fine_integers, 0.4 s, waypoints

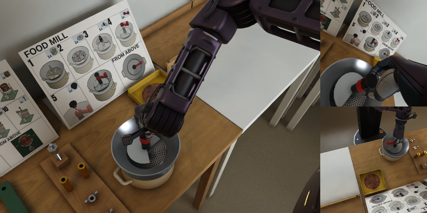R 465 -43 205, 0 0 -100, 88 -47 -1, 28, tips 12 18 104, 20 59 106, 5 58 105, -8 36 47, -18 35 43. Base. Camera 189 223 804, 39 -47 -79, -77 -64 0
46491,-4302,20484,-26917,-16089,7,2770,1223,1786,10446,2036,5880,10573,461,5752,10497,-811,3577,4702,-1805,3471,4253,0,0,0

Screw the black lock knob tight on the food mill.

46539,-3944,20481,-30970,-5574,7,1266,1831,4581,9541,1828,4372,10149,459,4663,10088,-825,3514,4726,-1779,3471,4246,-2,-1,0
